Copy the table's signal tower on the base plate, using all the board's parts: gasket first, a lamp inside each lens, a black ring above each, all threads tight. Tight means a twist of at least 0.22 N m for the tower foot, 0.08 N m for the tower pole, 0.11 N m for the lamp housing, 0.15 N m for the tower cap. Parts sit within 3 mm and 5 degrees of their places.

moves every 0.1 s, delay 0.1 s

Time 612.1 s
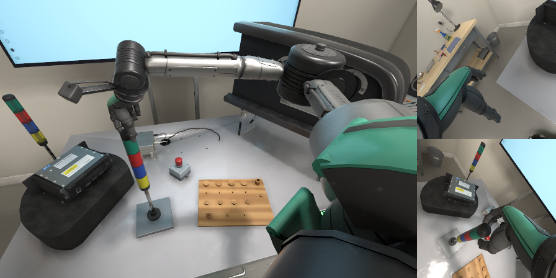C538 R448572350501600500419501559040t515519624i524575626m506575625r490540566l478539560e552531338 L375616263501600499598499478096t515512623i521394624m504394625r487393622l472396602e436605191 E458538

R499499502499446501500t500508501i500499500m500496501
R499499502499451502500t500504501m500496501
R500499500499468502500t500504500m500495500
Ri499498499m500498499
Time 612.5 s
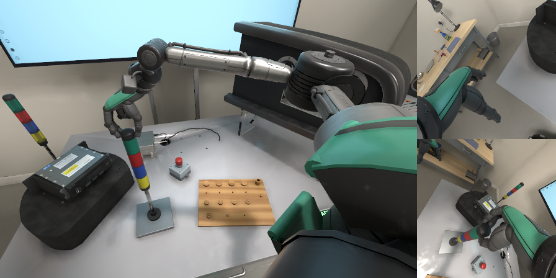C538 R448572350500600500400500499033t515524625i524574626m506571626r490540566l478539560e554533338 L375616263501600499598499478096t515512623i521394624m504394625r487393622l472396602e437605191 E458538

Rt500506498i499496499m500497498r500500499l501500499
Rt500507498i499495499m500496498r500500497l501500497
Rt500508498m500495498
R500499499500503500500t501509498i500495499m500494498r500500497l501500497
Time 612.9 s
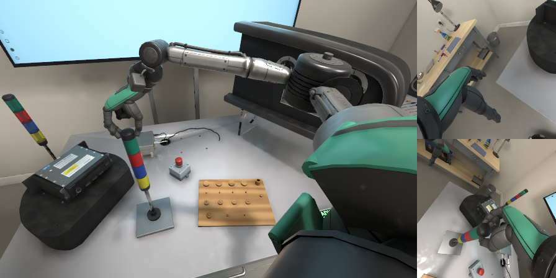C538 R448572350500600499400500497030t515526624i523572625m506570625r490540564l479539557e554533338 L375616263501600499598499478096t515512623i521394624m504394625r487393622l472396602e437605191 E458538

R500500499500520500500t501510498i500494499m500493498r500500497l501500497
R501500498501539499500t502512497i500493499r500500497
R501499498501550499500i499494499m500493498r500500497l500500498
R500499498501553500500r500501497l500500498e489487501
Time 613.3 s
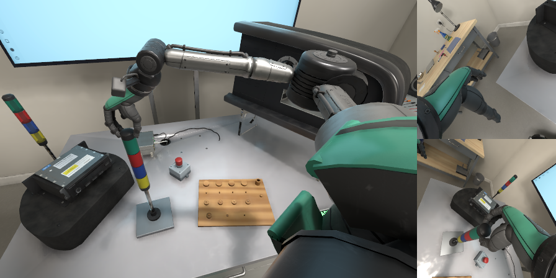C538 R448572350501600500405501532029t514527624i524572625m506570625r490540561l479539555e555532338 L375616263501600499598499478096t515512623i521394624m504394625r487393622l472396602e436605191 E458538

R499500498501554500500l500501498
R499500499501555500500
R499499499501555499500r500501498l500501499
R499499500501553499500t502509498i499495499m500495498r500501499
